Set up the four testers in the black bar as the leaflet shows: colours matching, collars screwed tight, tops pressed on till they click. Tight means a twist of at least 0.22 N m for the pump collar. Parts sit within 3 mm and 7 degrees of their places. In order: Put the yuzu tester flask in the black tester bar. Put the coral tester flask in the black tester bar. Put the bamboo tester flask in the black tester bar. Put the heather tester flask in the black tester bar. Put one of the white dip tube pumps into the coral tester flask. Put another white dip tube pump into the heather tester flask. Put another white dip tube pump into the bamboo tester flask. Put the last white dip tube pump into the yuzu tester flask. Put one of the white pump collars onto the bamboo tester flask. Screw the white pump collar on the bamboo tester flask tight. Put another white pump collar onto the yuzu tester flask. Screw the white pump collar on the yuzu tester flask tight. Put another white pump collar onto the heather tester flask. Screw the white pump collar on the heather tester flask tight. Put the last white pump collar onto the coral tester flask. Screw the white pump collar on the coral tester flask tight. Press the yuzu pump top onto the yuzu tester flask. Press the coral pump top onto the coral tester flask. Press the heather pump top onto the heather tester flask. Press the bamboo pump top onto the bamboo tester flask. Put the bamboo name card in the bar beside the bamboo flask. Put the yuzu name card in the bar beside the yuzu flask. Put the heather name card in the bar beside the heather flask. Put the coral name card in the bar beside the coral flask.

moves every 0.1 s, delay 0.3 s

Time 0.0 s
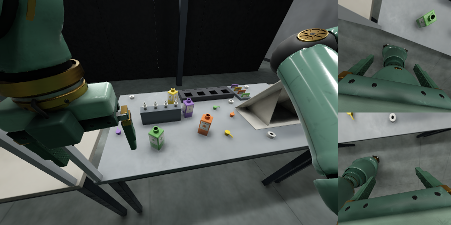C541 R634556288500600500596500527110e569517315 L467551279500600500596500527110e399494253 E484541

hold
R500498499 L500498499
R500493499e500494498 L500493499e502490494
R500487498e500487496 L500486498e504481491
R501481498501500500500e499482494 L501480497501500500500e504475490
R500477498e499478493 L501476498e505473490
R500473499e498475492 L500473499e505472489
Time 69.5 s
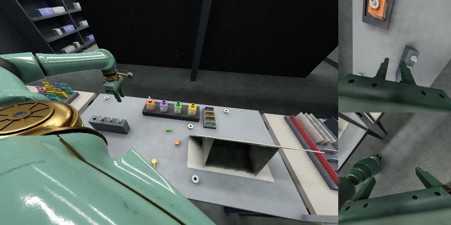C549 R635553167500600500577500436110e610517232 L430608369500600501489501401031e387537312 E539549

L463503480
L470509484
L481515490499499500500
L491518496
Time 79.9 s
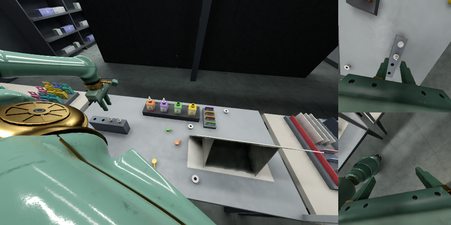C549 R636554167500600500577500436110e610518232 L418609354501600501493501400031e382525299 E539549

hold
hold
hold
L500509500500500500503
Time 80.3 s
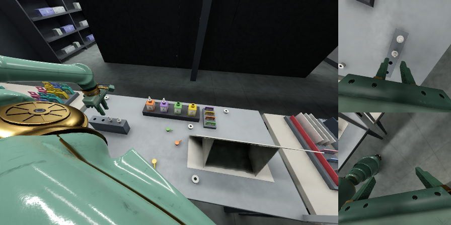C549 R636553167500600500577500436110e610517232 L414615352500600500494500400031e382524297 E539549

L501519501
L501525501500500500495e502512510
L500525500
L500522499
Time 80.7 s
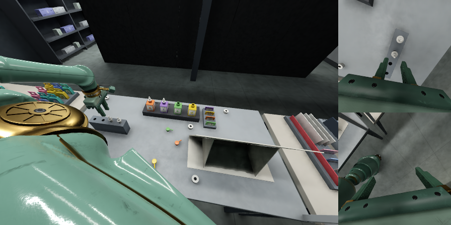C549 R636554167500600500577500436110e610518232 L414618352500600500494500400034e382525298 E539549

L500517499
L500510500
hold
L500500499
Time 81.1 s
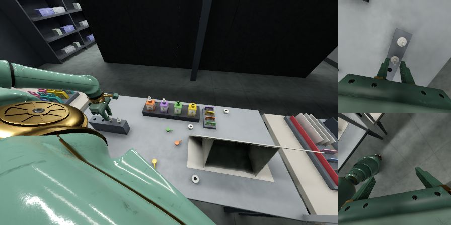C549 R636553167500600500577500436110e610517232 L415628352500600500494500400029e383529302 E539549

hold
hold
hold
L500500500500501500470
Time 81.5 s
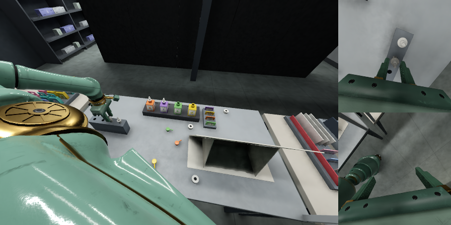C549 R636553167500600500577500436110e610517232 L415630352500600500494500400029e383530304 E539549

hold
hold
hold
L500493500
L500482500
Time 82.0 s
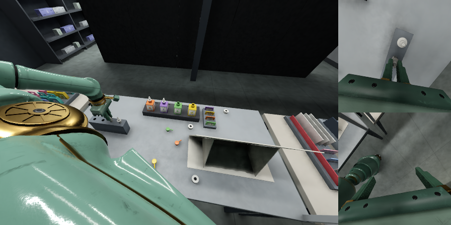C549 R636553167500600500577500436110e610517232 L415630352500600500493500400011e383530304 E539549

L500469500
L500459500
L500452500e494489480
L501450500
